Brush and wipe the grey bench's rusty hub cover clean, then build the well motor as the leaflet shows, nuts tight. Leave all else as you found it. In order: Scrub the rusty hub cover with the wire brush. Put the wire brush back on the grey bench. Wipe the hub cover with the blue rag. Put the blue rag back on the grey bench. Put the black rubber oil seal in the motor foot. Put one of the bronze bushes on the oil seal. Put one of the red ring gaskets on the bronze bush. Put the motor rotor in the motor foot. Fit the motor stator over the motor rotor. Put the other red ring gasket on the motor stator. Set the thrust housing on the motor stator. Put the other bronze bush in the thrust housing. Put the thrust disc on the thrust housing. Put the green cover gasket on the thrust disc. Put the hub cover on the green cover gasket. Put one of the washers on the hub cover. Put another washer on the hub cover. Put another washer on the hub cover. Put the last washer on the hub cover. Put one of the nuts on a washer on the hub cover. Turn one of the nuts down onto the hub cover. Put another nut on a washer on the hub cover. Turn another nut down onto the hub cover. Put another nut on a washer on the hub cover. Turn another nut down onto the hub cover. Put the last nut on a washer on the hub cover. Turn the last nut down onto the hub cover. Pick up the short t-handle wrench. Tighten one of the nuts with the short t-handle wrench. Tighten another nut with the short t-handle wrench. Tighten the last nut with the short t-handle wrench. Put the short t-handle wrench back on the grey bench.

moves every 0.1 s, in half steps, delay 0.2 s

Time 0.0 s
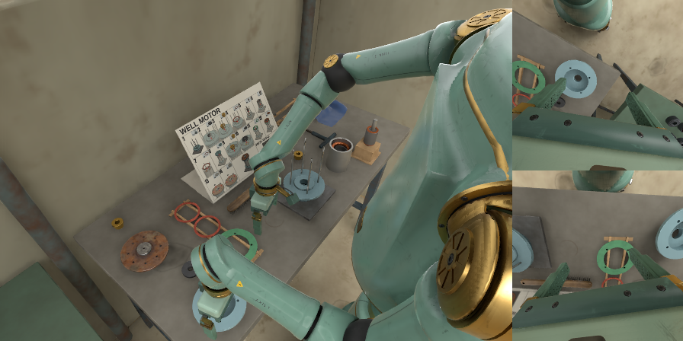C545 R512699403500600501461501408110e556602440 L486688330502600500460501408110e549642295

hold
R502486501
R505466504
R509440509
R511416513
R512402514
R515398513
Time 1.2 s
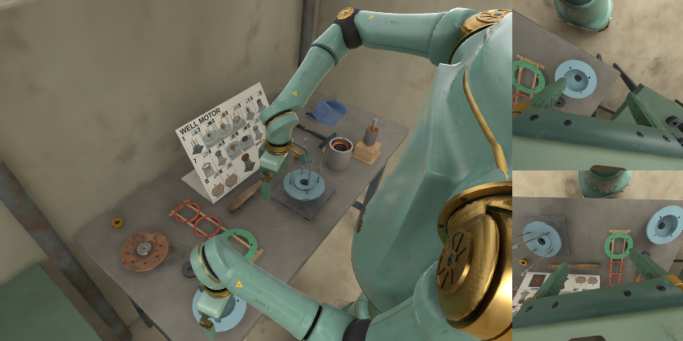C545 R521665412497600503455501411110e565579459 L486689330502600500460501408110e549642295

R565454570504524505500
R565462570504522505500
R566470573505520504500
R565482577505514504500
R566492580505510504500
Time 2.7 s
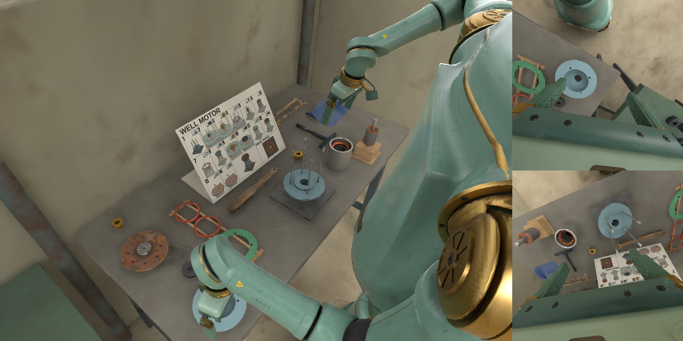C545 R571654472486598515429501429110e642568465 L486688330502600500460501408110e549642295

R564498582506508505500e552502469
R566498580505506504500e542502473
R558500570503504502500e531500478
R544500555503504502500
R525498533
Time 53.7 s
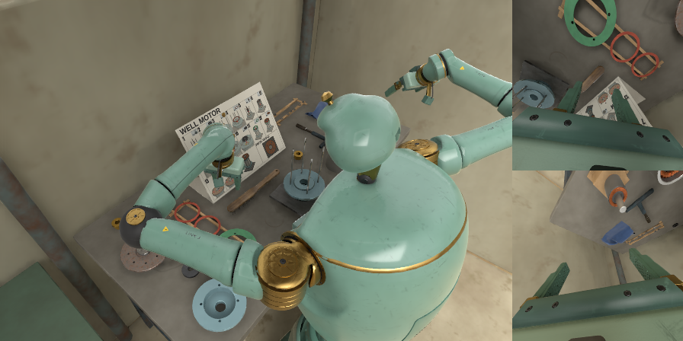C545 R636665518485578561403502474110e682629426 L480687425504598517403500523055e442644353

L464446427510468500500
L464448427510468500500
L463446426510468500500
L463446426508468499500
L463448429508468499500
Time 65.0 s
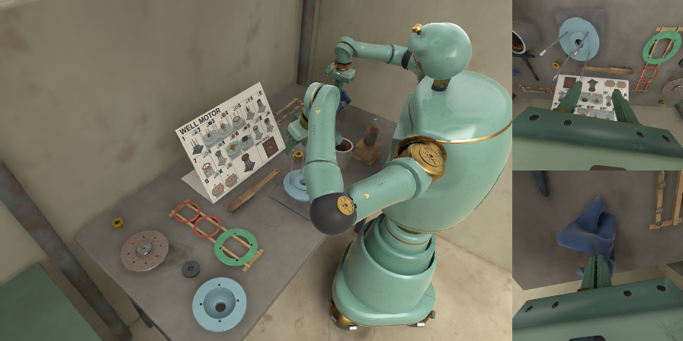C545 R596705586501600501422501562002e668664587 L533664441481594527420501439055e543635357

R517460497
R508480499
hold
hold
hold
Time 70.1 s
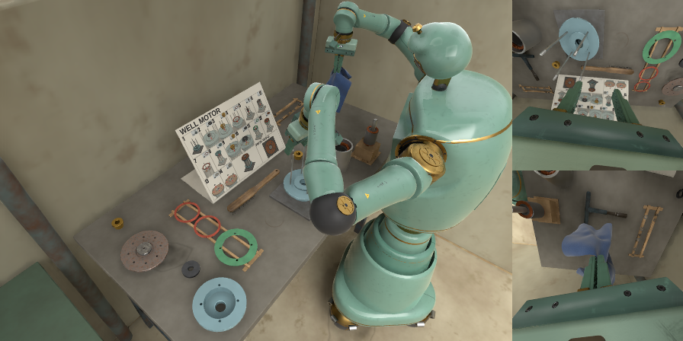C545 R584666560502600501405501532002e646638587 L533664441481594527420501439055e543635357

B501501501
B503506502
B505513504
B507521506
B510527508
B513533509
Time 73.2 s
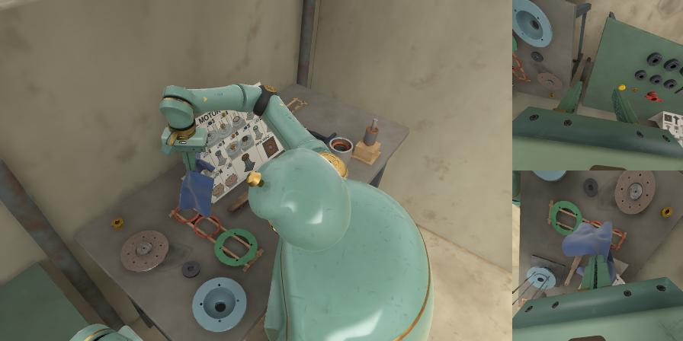C545 R455666419501600501400501504002e507638462 L440664290474594521441501419055e474635212

hold
hold
hold
hold
hold
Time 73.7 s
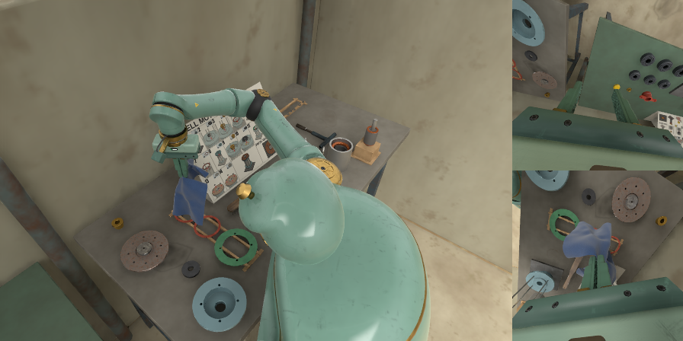C545 R453666415501600501400501503002e505638459 L439664287474594520442501419055e473635210

hold
hold
hold
hold
hold
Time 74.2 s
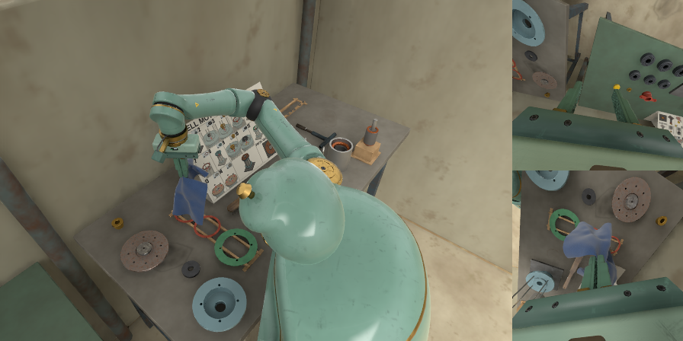C545 R453666415501600501400501503002e505638459 L439664287474594520442501419055e473635210

hold
hold
hold
hold
hold
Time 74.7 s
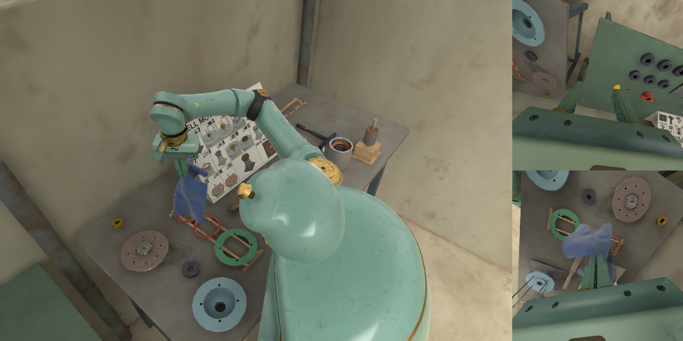C545 R453666415501600501400501503002e505638459 L439664287474594520442501419055e473635210

hold
hold
hold
hold
hold
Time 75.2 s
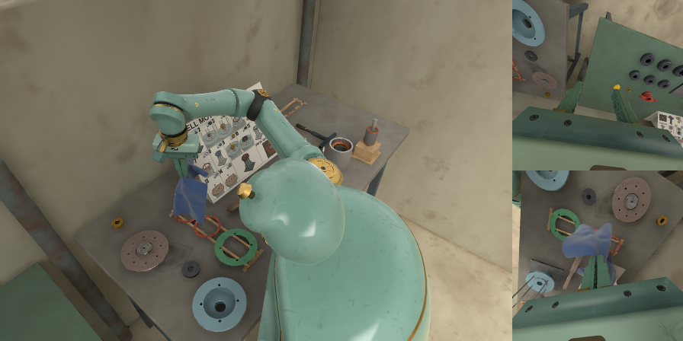C545 R453666415501600501400501503002e505638459 L439664287474594520442501419055e473635210

hold
R486508492500504500500
R467520481500508500500
R446532468500512500500
R431540459500516500500
R423544456500518503500
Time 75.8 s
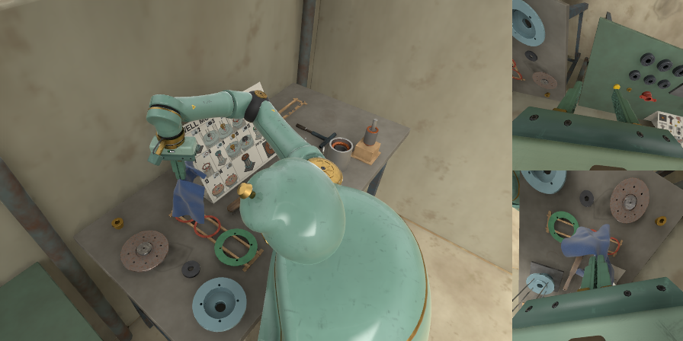C545 R448669413502600501400502507002e499640456 L439664287474594520442501419055e473635210

R421544455500520503500
R421544455500520503500
R423546456500518503500
R427548457500516503500
R436550458499514502500
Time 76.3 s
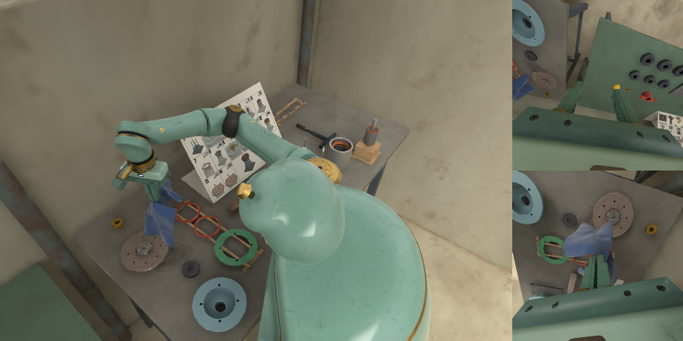C545 R428680401502600501403502524002e482646443 L439664287474594520442501419055e473635210

R452556465499510502500
R467564471
R477568474
R480570473
R477570474
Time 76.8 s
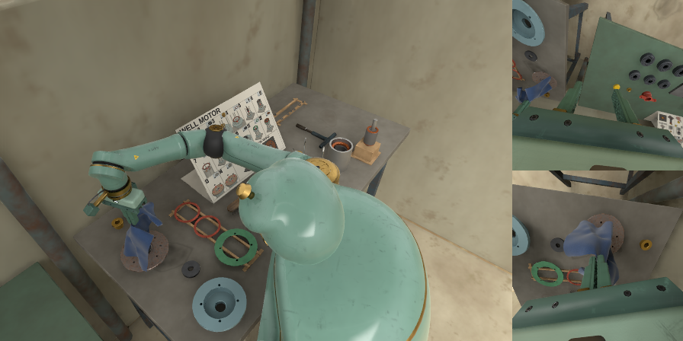C545 R414695392502600501405502532002e474654432 L439664287474594520442501419055e473635210

R478570476
R481568479
R486564482
R492558484
R497552488
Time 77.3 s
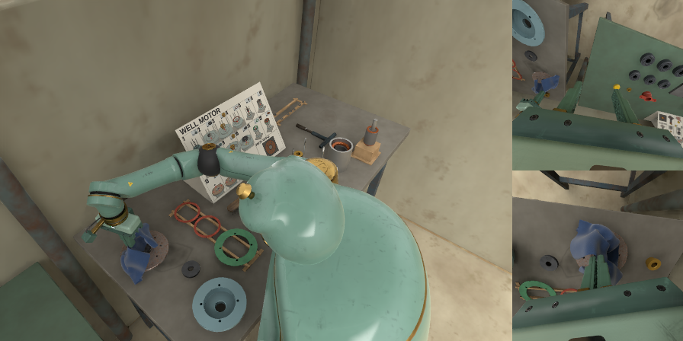C545 R409714386502600501405502532002e471664423 L439664287474594520442501419055e473635210

R499548492
R499546494
R500538497
R501530498e501506496
R500520500
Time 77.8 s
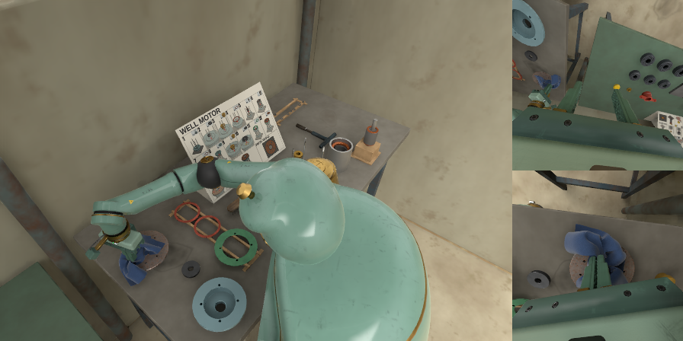C545 R408727383502600501405502532002e471670420 L439664287474594520442501419055e473635210

R500514500
hold
hold
R502508501
hold
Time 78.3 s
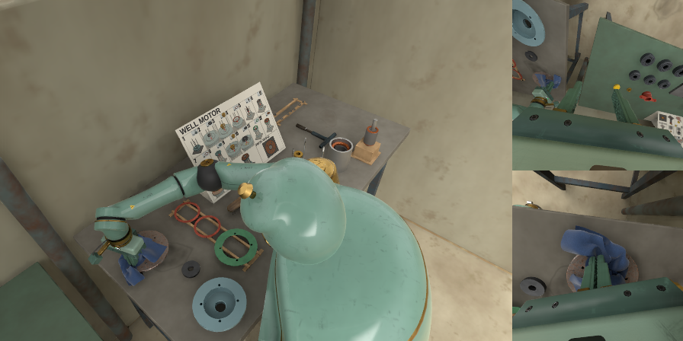C545 R408730383501600501405501532002e471670419 L439664287474594520442501419055e473635210

R503508500
R508508499
R518506499
R531506498
R542506501
R545506506
R543506512
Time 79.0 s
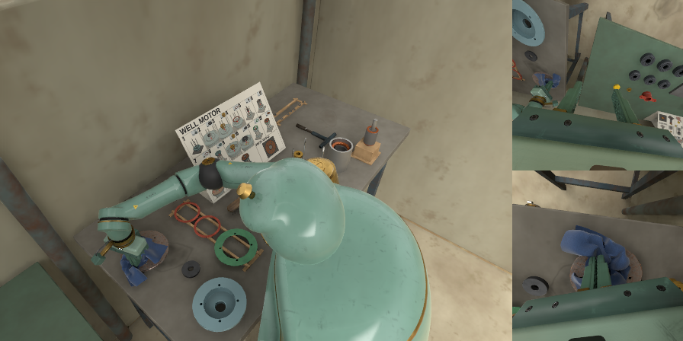C545 R411730383500600501405500532002e474671424 L439664287474594520442501419055e473635210

R540506517
R538506523
R534506528
R531506532
R523506536
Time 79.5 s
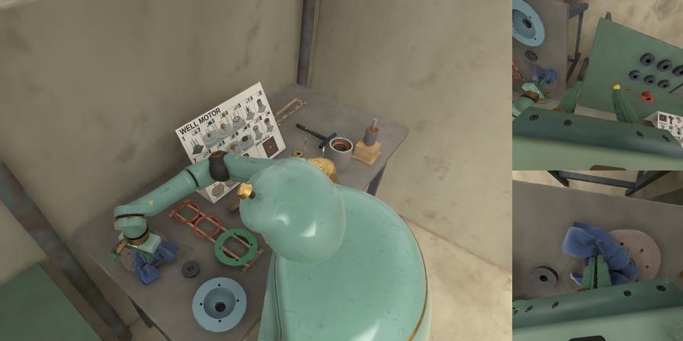C545 R421730386501600500405500532002e479672433 L439664287474594520442501419055e473635210

R518506540
R511506543
R507506542
R498504543
R491504543
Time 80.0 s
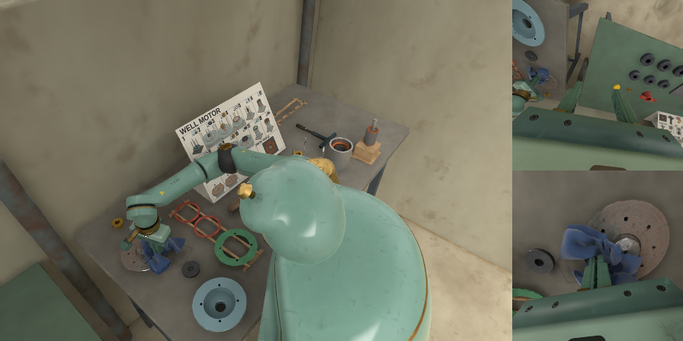C545 R425730395501600500405501532002e485671440 L439664287474594520442501419055e473635210

R485506541
R480504537
R474504533
R470504528
R470504520
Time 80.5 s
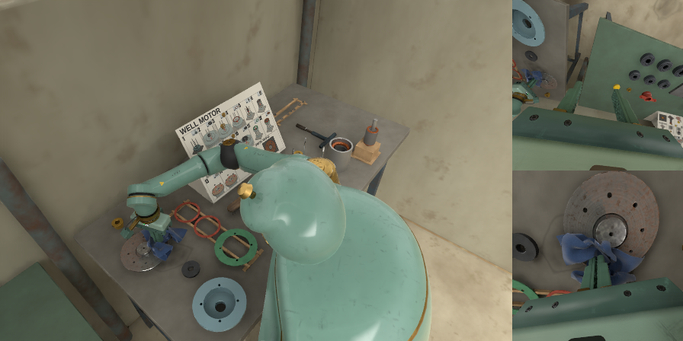C545 R422730405502600500405502532002e485669441 L439664287474594520442501419055e473635210

R478506514
R488504506
R496504502
hold
hold
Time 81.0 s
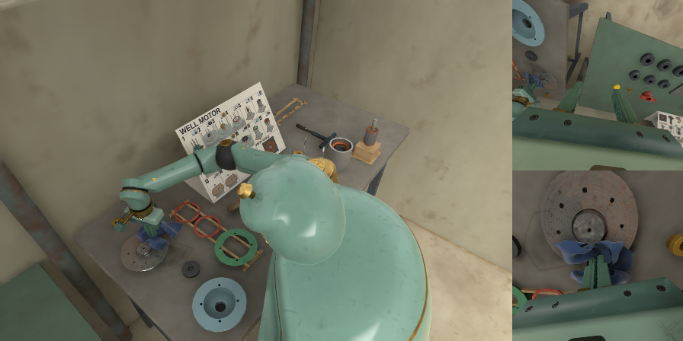C545 R417730409502600500405501532002e483669439 L439664287474594520442501419055e473635210

R491506506
R480506510
R464506509
R454506506
R448506494
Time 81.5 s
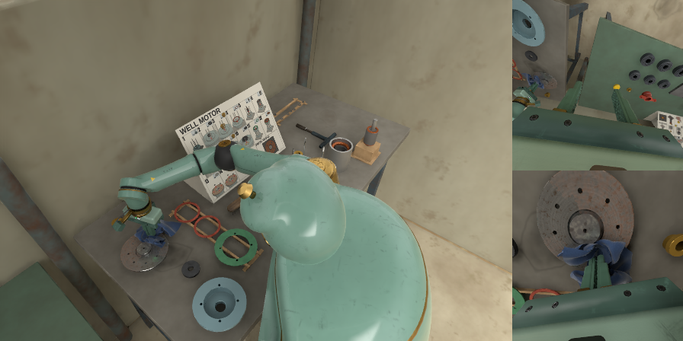C545 R414730410502600500405502532002e481668436 L439664287474594520442501419055e473635210

R449508482
R454506469
R461506462
R469508455502500501500
R479508450
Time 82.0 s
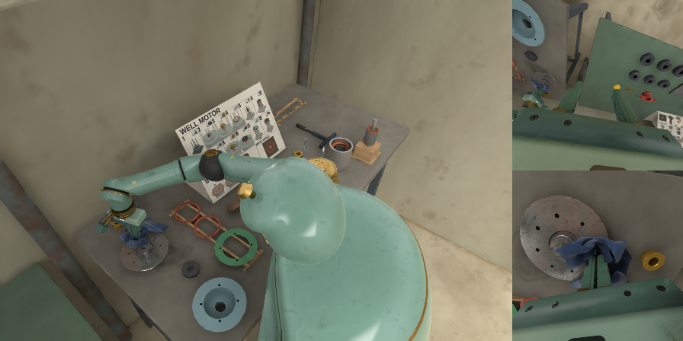C545 R402730406502600500405502532002e471667421 L439664287474594520442501419055e473635210

R490506446
R500506443e494514474
R511506444e500516490
R522506446
R531506454
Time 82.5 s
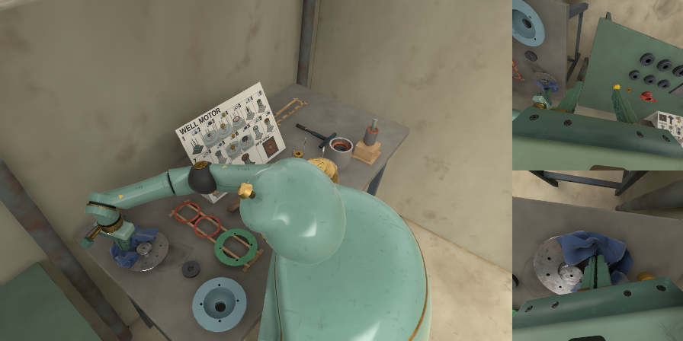C545 R398730393501600501405501532002e468668413 L439664287474594520442501419055e473635210

R539506459
R546506467
R554506477
R558506488
R560506499
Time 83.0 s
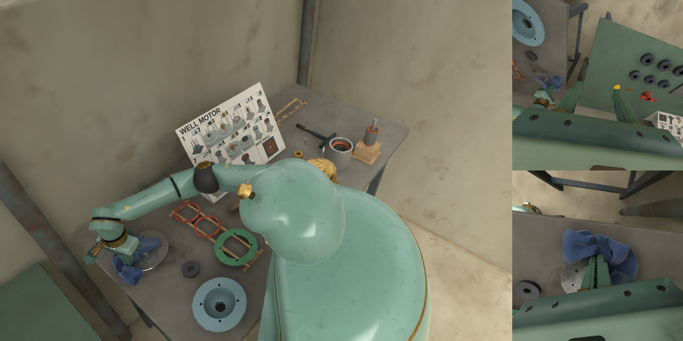C545 R406730382500600501405500532002e471670419 L439664287474594520442501419055e473635210

R559506511
R555506520
R550506529
R545506537
R536504546
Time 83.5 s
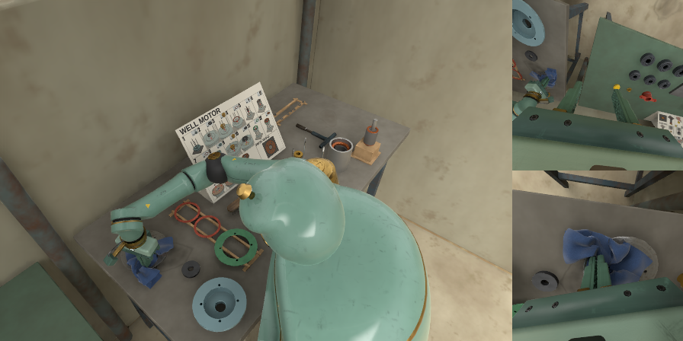C545 R420730384500600501405500532002e478672432 L439664287474594520442501419055e473635210

R527504552e532506538
R516506556
R505506558
R494506560
R483506557
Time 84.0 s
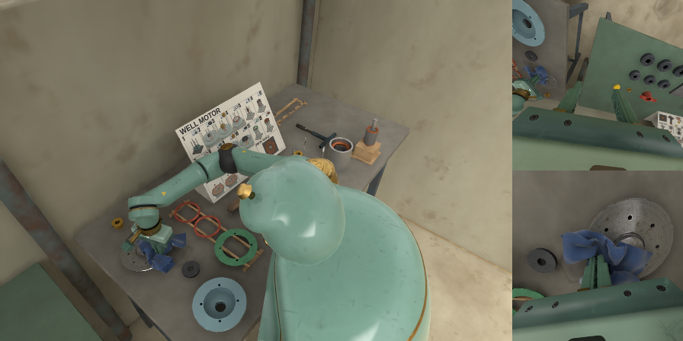C545 R427730396501600500405501532002e485672441 L439664287474594520442501419055e473635210

R473506550
R464506543
R459506529
R453506517
R452506502
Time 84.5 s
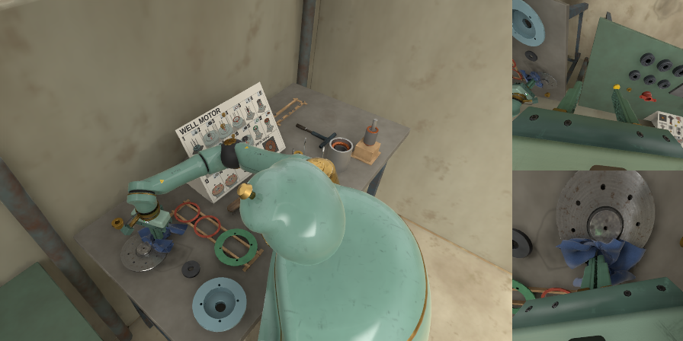C545 R421730408502600500405502532002e484670441 L439664287474594520442501419055e473635210

R449508492
R451506486
R451506482
R457508474
R464506464
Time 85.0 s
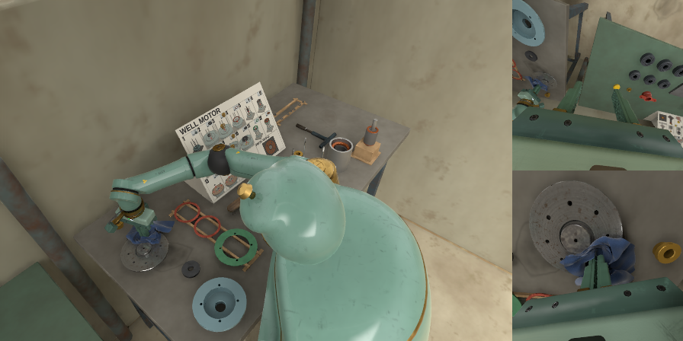C545 R408730408502600501405502532002e475668429 L439664287474594520442501419055e473635210

R472506457
R480508453
R492508450
R503508448
R515508449
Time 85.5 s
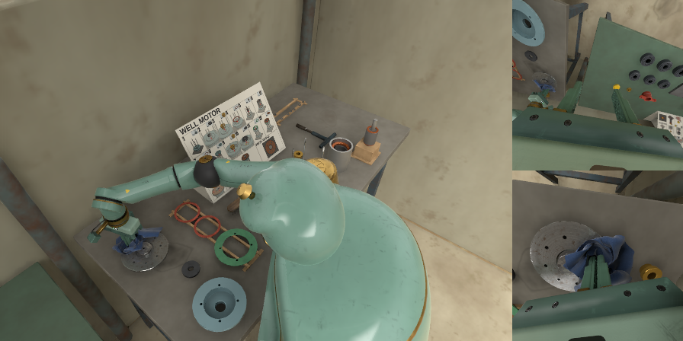C545 R400731398501600501405501532002e469667417 L439664287474594520442501419055e473635210

R523508455
R534508460
R542508469e515520523
R551508478
R554506487
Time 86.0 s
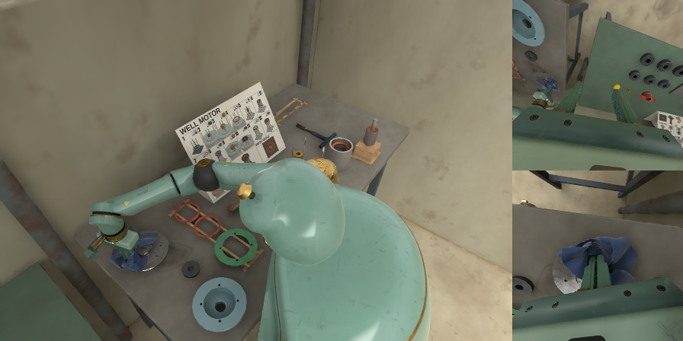C545 R405730386500600501405500532002e471669419 L439664287474594520442501419055e473635210

R554506497
R553506509
R551506522
R546506531
R537506541
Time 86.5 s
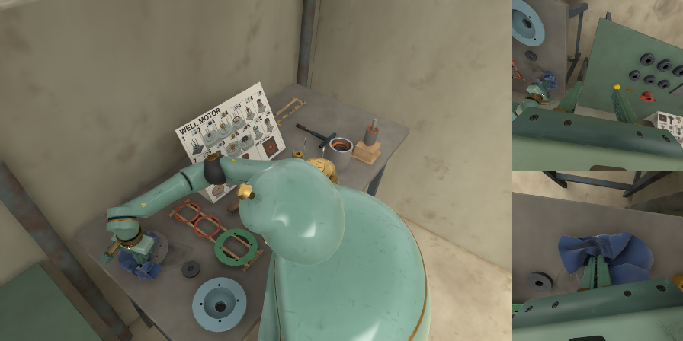C545 R417730384500600501405500531002e477671430 L439664286474594520442501419055e473635210

R529506548
R517506555
R507504552
R495504551
R485504551
